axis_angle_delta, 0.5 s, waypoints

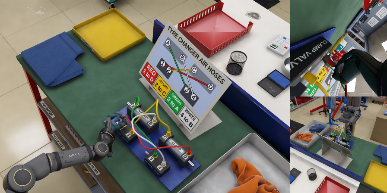R 659 301 94, 98 -8 -17, 8 100 -2, 0, tips 15 30 91, 16 44 92, 5 38 53. Base. Camera 175 -355 1315, 41 45 -80, 77 -63 4

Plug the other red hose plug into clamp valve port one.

position: 0.1 0.1 -0.4; gripper: 0.1; thumb: 0.1 0.7 -0.4; index: 0.1 -0.7 -0.5; middle: 0.0 0.0 0.0
base: 0.0 0.0 0.0
